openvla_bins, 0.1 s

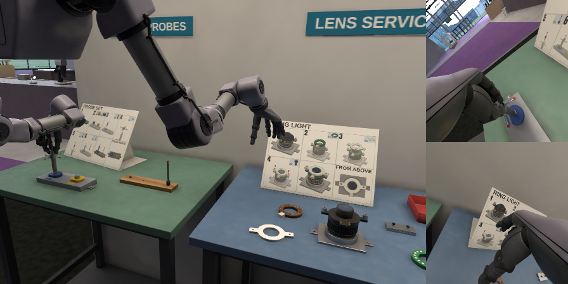R 183 -15 1072, -2 94 35, 71 -23 66, 96, tips 15 -12 123, 26 105 124, 5 106 125, -16 106 122, -40 102 103. L -669 36 1214, -2 96 27, 93 12 -34, 9, tips 15 -33 124, 21 -55 125, 5 -60 125, -11 -40 66, -27 -38 59. Base. Camera 1399, 2 -96 -28

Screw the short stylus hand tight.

128 128 128 128 128 128 255 128 128 128 128 128 128 128 128 128 128 128 128 128 128 128 128 128 128 128 134 130 0 128 127 127 128 128 128 128 128 128 128 128 127 128 128 127 128 128 128
